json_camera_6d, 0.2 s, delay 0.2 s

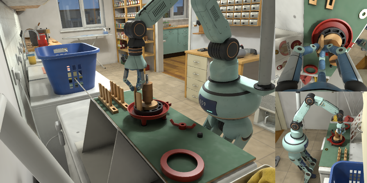R -7 -16 938, 1 94 34, 99 -6 15, 4, tips 0 -14 146, 6 6 143, -4 7 143. Base. Camera 473, -6 -94 -34
{"arm": {"position": [-0.007, -0.016, 0.938], "rotation": [-0.159, -0.329, 0.931, 0.987, -0.064, 0.146], "gripper": 0.004, "thumb": [0.000, -0.014, 0.146], "index": [0.006, 0.006, 0.143], "middle": [-0.004, 0.007, 0.143]}, "base": [0.000, 0.000, 0.000]}

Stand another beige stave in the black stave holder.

{"arm": {"position": [-0.007, -0.006, 0.942], "rotation": [-0.163, -0.325, 0.931, 0.987, -0.059, 0.152], "gripper": 0.014, "thumb": [0.000, 0.009, 0.132], "index": [-0.014, -0.009, 0.126], "middle": [0.017, -0.010, 0.125]}, "base": [0.000, 0.000, 0.000]}
